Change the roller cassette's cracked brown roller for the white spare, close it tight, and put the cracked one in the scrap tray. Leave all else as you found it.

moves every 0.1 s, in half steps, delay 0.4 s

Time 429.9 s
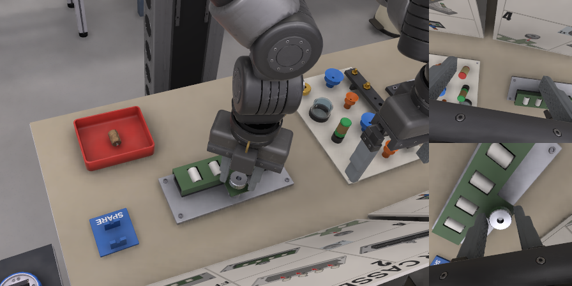C552 R526648344500600500596500471028e482535351 L573617334500600500406500467110e576584409

R500500500500546500500
R500500500500590500500
R500500500500610500500
R500500500500614500500
R500500500500614500500
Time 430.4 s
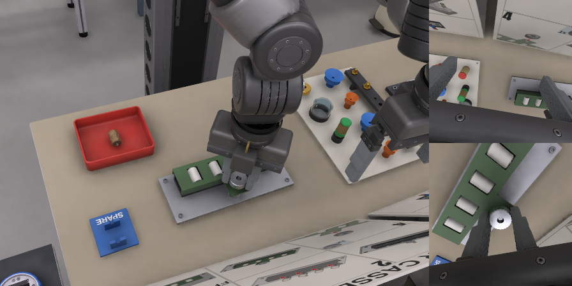C552 R526648344500600500592500460028e481536351 L573617334500600500406500467110e576584409

R500500500500612500500
R500500500500612500500
R500500500500614500500
R500500500500614500500
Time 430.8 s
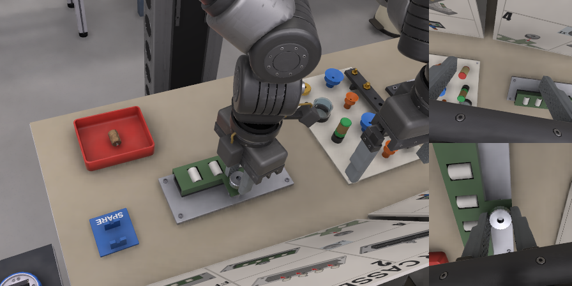C552 R526648344500600500535500406028e477542350 L573617334500600500406500467110e576584409

R500500500500612500500
R500500500500614500500
R500500500500612500500
R500500500500612500500
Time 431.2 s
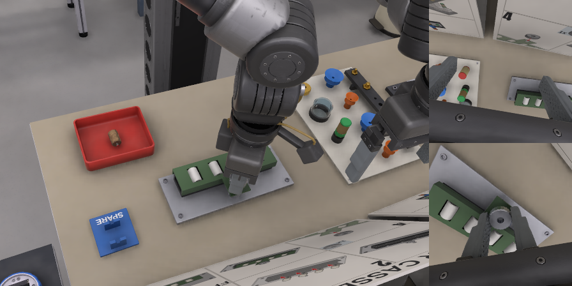C552 R526648344500600500456500410028e473548351 L573617334500600500406500467110e576584409

R500500500500614500500e497512503
R500500500500612500500e499504502
R500502500500612500500e500498500
R500502500500612500500e500500500
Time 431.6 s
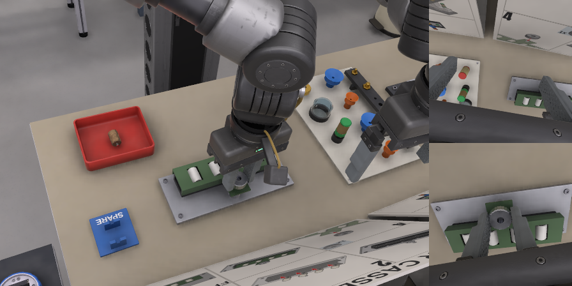C552 R526648344500600500404500471028e471554352 L573617334500600500406500467110e576584409

R500502500500612500500e500500500
R500502500500612500500e503494499
R500502500500614500500
R500502500500614500500e497504501
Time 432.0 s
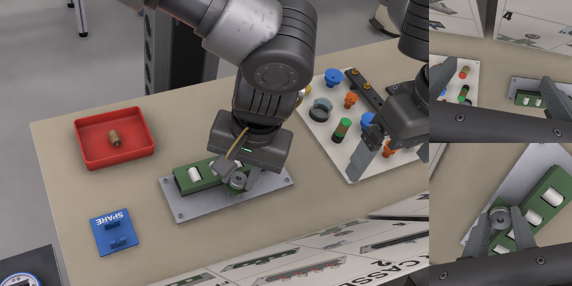C552 R526648344500600500413500549028e471555352 L573617334500600500406500467110e576584409

R500502500500614500500e497502501
R500502500500614500500e503494499
R500502500500612500500
R500502500500612500500e496502501
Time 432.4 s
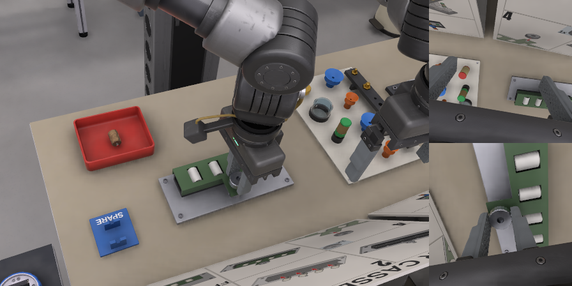C552 R526648344500600500476500597028e471555352 L573617334500600500406500467110e576584409

R500502500500614500500e497504501
R500502500500614500500e500498500
R500502500500604500514
R500502500500568500508
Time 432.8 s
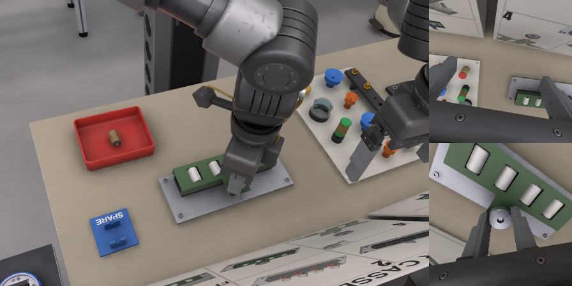C552 R526648344500600500563500578028e471555352 L573617334500600500406500467110e576584409

R500502500500528500500
R500500500
R500498500500492500500
R499498502500454500500e504484495
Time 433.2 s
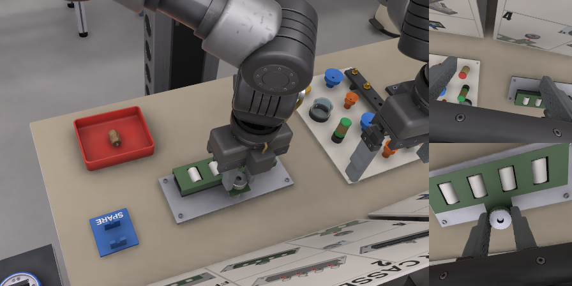C552 R526648344500600500595500531035e471556353 L573617334500600500406500467110e576584409

R499500502500414500500
R500500500500392500500
R502500501500386500500e508470494
R502498501500386500500
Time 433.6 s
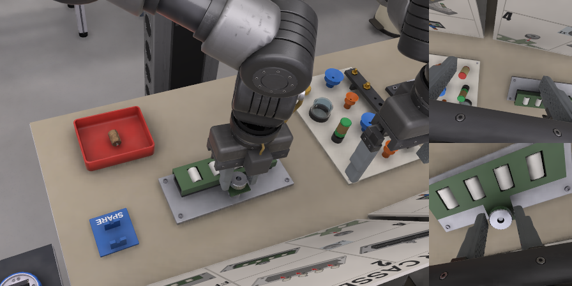C552 R526648344500600500588500548036e471555352 L573617334500600500406500467110e576584409

R500498500500388500500
R500500500500388500500
R500500500500388500500e516468497
R499500502500388500500
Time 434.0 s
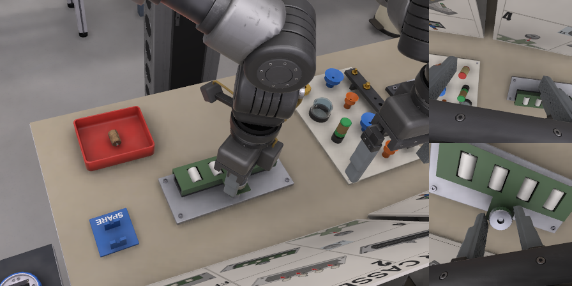C552 R526648344500600500535500594036e473550351 L573617334500600500406500467110e576584409

R500498500500390500500
R500498500500388500500
R500498500500388500500e519468500
R500500500500386500500e515478501
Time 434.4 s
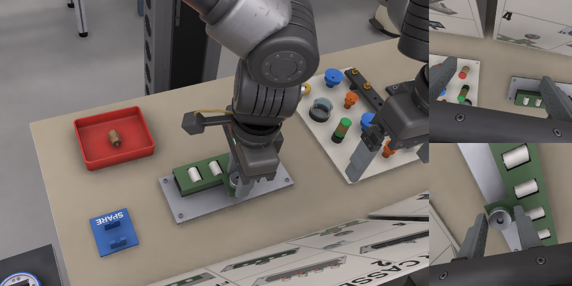C552 R526648344500600500447500585036e476544350 L573617334500600500406500467110e576584409

R500500500500386500500e500498500
R500500500500386500500
R500500500500386500500e500500500
R500498500500388500500e498502499
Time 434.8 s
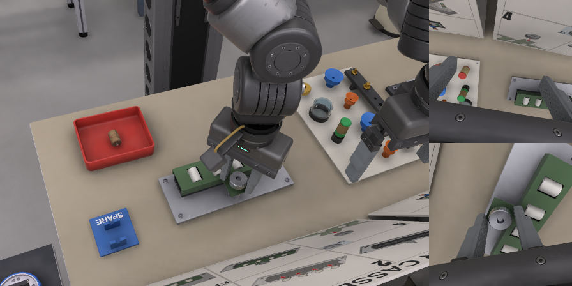C552 R526648344500600500402500521036e480538350 L573617334500600500406500467110e576584409

R500500500500388500500
R500500500500386500500e500500500
R502500501500386500500e496504501
R499500502500388500500e500498500
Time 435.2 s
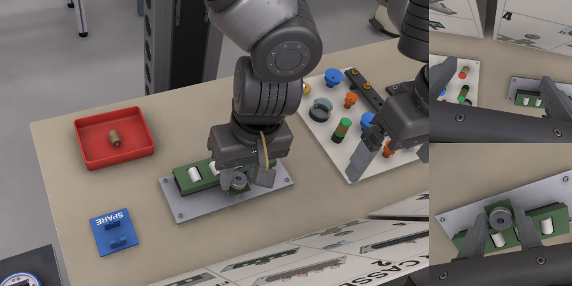C552 R526648344500600500412500452036e479539350 L573617334500600500406500467110e576585409

R500498500500388500500e500496500
R500500500500386500500e498504499
R500500500500386500500e500498500
R500500500500388500500e500498500
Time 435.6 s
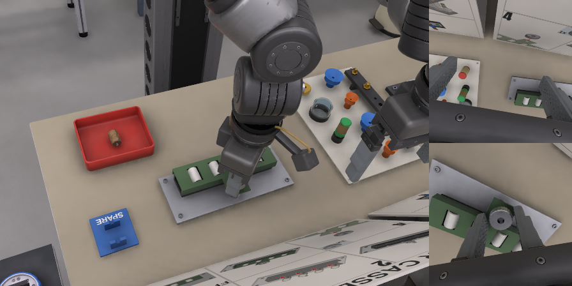C552 R526648344500600500475500403036e480538350 L573617334500600500406500467110e576584409

R500498500500388500500
R499500502500386500500
R500500500500394500500
R500500500500434500500
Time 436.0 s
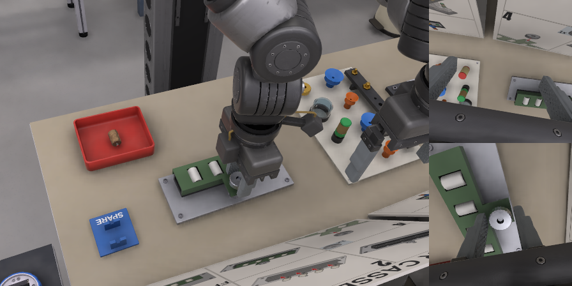C552 R526648344500600500553500415036e480538350 L573617334500600500406500467110e576584409

R500500500500474500500
hold
R500498500500500500464
hold
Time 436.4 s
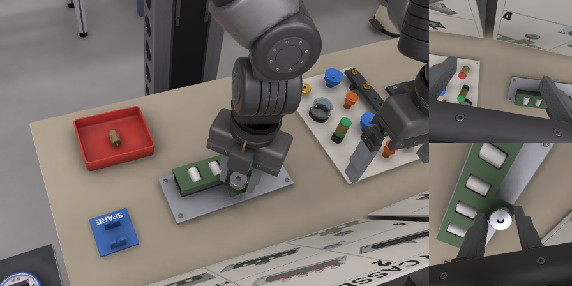C552 R526648344500600500595500469036e483534351 L573617334500600500406500467110e576584409

hold
hold
hold
hold
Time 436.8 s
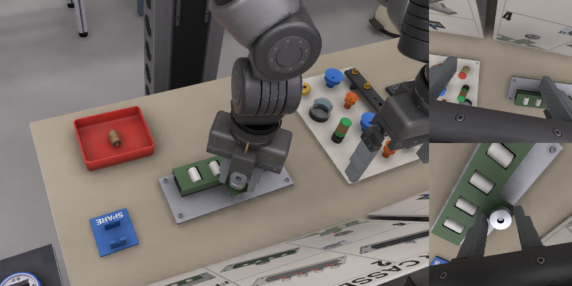C552 R526648344500600500596500471029e483534351 L573617334500600500406500467110e576584409

R499500502500546500500
R500500500500590500500
R500500500500612500500
R500500500500612500500
R500500500500614500500
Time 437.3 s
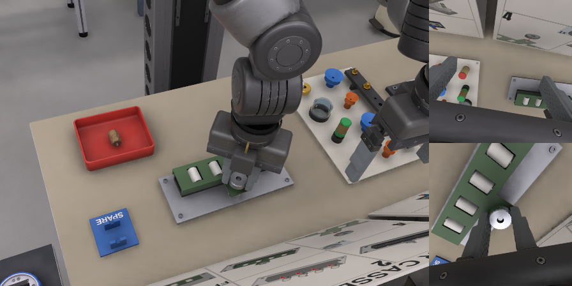C552 R526648344500600500588500452028e482534351 L573617334500600500406500467110e576584409

R502500501500614500500
R502500501500614500500
R502500501501614498500
R500500500501614498500
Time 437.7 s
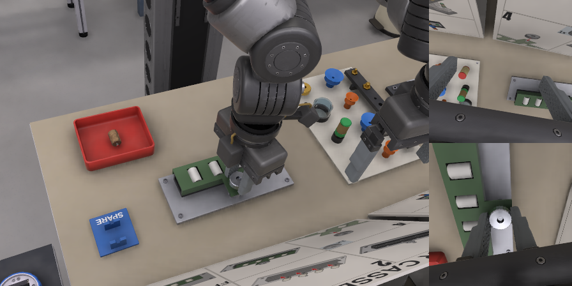C552 R526648344500600500525500403028e478541350 L573617334500600500406500467110e576584409

R500500500500614500500
R500500500500612500500
R500500500500614500500
R500500500500614500500
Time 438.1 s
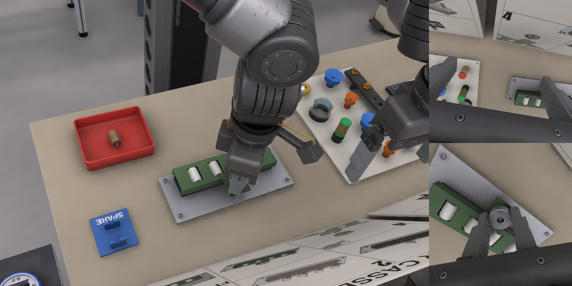C552 R526648344500600500456500410028e474547351 L573617334500600500406500467110e576584409

R500500500500614500500
R500500500500614500500e497512503
R500500500500612500500e497504501
R500500500500612500500e503496499
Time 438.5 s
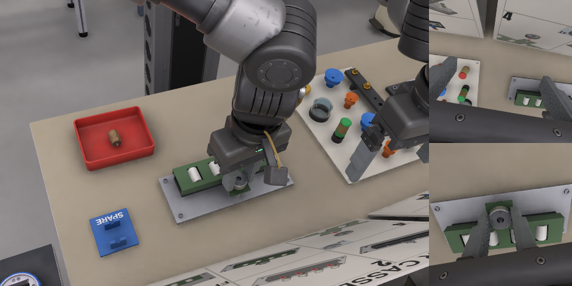C552 R526648344500600500404500470028e472553352 L573617334500600500406500467110e576584409

R500500500500612500500e498498499
R500500500500614500500e503496499
R500500500500612500500
R500500500500612500500e500502500
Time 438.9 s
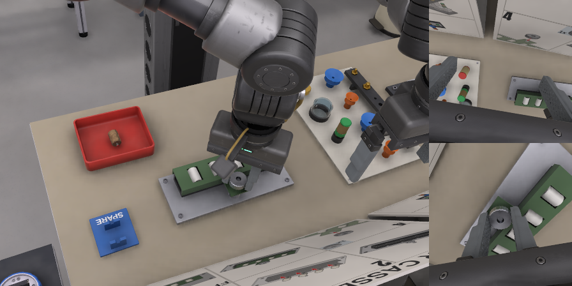C552 R526648344500600500413500549028e471555352 L573617334500600500406500467110e576584409

R498500499500614500500e501496498
R498500499500614500500e503498499
R500500500500614500500e500500500
R500500500500612500500e500500500
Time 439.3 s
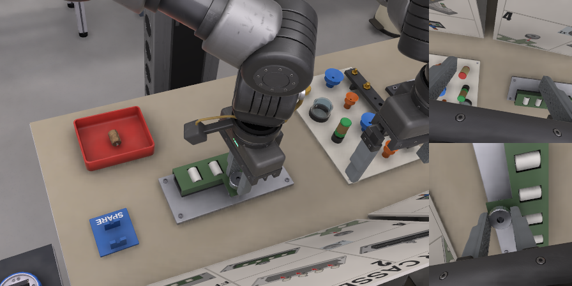C552 R526648344500600500476500597028e471556352 L573617334500600500406500467110e576584409

R500500500500612500500e500498500
R500502500500614500500
R499502502500606500514e497514503
R499500502500568500508
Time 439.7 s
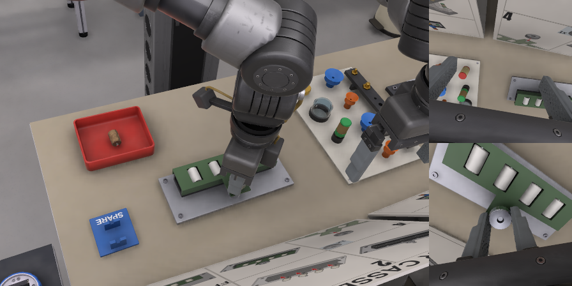C552 R526648344500600500554500584028e471555352 L573617334500600500406500467110e576584409

R499500502500528500500
hold
R500500500500492500500
R500500500500454500500
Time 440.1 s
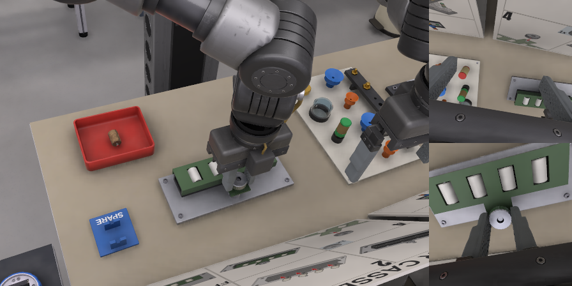C552 R526648344500600500595500530032e471557353 L573617334500600500406500467110e576585409

R500500500500412500500
R500500500500392500500
R502498501500388500500e511470493
R499498502500388500500
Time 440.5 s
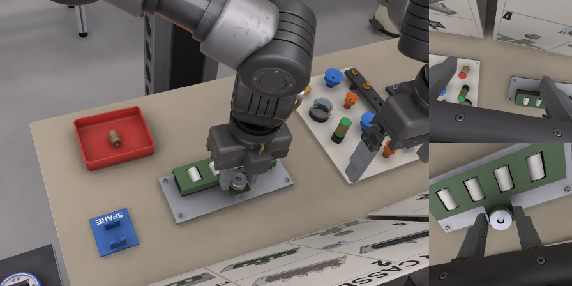C552 R526649344500600500592500540036e471556352 L573617334500600500406500467110e576584409

R500498500500388500500
R500500500500388500500
R502500501500386500500e516468497
R500500500500386500500
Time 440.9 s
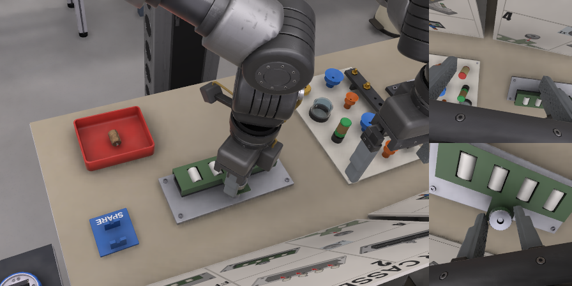C552 R526649344500600500536500593036e473551351 L573617334500600500406500467110e576585409

R500498500500388500500
R500500500500386500500
R500500500500388500500e519468500
R500500500500390500500
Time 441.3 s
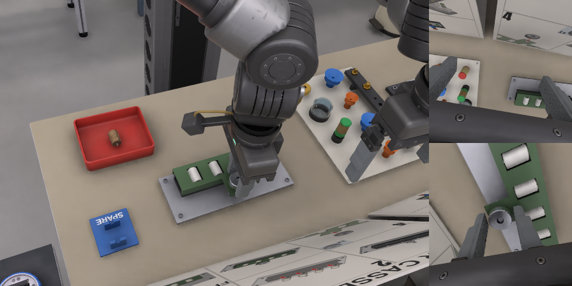C552 R526649344500600500457500590036e476545351 L573617334500600500406500467110e576584409

R500498500500388500500e508482501
R499498502500386500500e500494500
R500498500501386498500e496498499
R501500498501388498500e498500499
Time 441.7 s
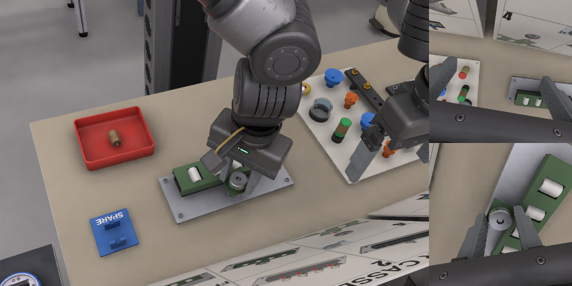C552 R526649344500600500405500530036e480539351 L573617334500600500406500467110e576584409

R500500500500388500500e496502501
R500500500498388499500e498502499
R500500500498386499500e498500499
R500500500500386500500e500500500
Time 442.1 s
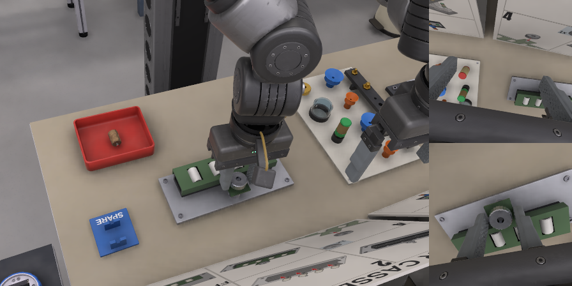C552 R526649344500600500418500443036e480539350 L573617334500600500406500467110e576585409

R500498500500388500500e504498499
R500500500500388500500e500498500
R500500500500388500500e498504499
R499500502500386500500e498502499
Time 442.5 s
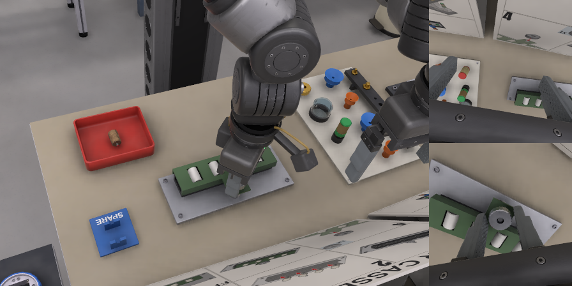C552 R526649344500600500475500403036e479539350 L573617334500600500406500467110e576584409

R499500502500386500500e500498500
R500498500500388500500
R500500500500396500500
R502500501500434500500
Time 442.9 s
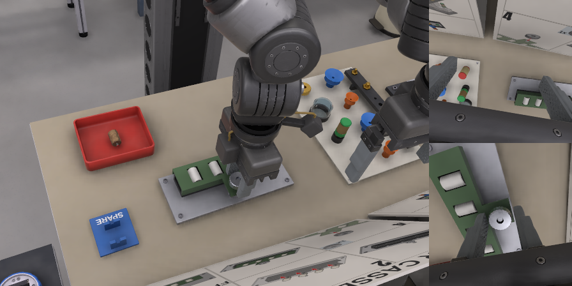C552 R526649344500600500554500416036e479539350 L573617334500600500406500467110e576585409

R501500503500474500500
hold
R498500499500500500464
hold
